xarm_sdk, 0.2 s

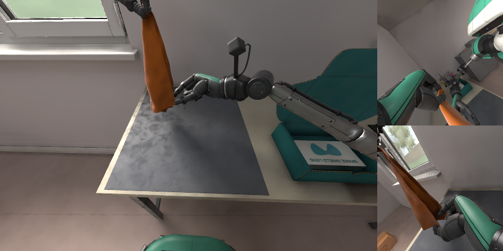R 521 61 157, -25 85 -47, 96 28 0, 11, tips 15 28 124, 15 65 125, 6 43 74, -10 40 66, -21 39 59. L 522 112 361, -14 -55 -82, 20 79 -57, 0, tips 18 -41 123, 17 -54 124, 7 -45 63, -10 -43 56, -22 -42 51. Base. Head 3 34. Camera 190 5 395, 67 5 -74, 6 -100 -1
right.set_servo_cartesian([520.9, 61.2, 157.0, 179.7, -62.2, 106.4])
right.set_gripper_position(96)
right.move_thumb(14.7, 28.4, 124.0)
right.move_index(15.0, 65.1, 125.1)
right.move_middle(6.2, 43.4, 74.3)
right.move_ring(-10.2, 40.3, 65.9)
right.move_little(-21.0, 38.9, 59.3)
left.set_servo_cartesian([522.3, 111.5, 361.2, -145.1, 0.2, 165.7])
left.set_gripper_position(0)
left.move_thumb(17.5, -41.5, 122.6)
left.move_index(16.5, -54.1, 123.5)
left.move_middle(6.5, -44.8, 62.7)
left.move_ring(-10.4, -42.6, 56.1)
left.move_little(-22.0, -41.9, 51.1)
base.move(0.0, 0.0, 0.0)
head.move(3.3, 34.0)

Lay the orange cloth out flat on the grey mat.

right.set_servo_cartesian([519.8, 69.6, 150.5, 179.7, -62.2, 106.4])
right.set_gripper_position(98)
right.move_thumb(14.4, 28.3, 124.1)
right.move_index(14.6, 65.2, 125.1)
right.move_middle(6.8, 43.7, 74.2)
right.move_ring(-9.9, 40.6, 66.1)
right.move_little(-21.1, 38.8, 60.1)
left.set_servo_cartesian([522.2, 111.4, 361.4, -145.1, 0.2, 165.7])
left.move_thumb(19.4, -71.1, 106.6)
left.move_index(22.7, -26.2, 107.4)
left.move_middle(6.5, -44.8, 62.6)
left.move_ring(-9.7, -42.6, 56.1)
left.move_little(-21.5, -41.5, 51.4)
base.move(0.1, 0.0, 0.0)
head.move(3.4, 34.0)
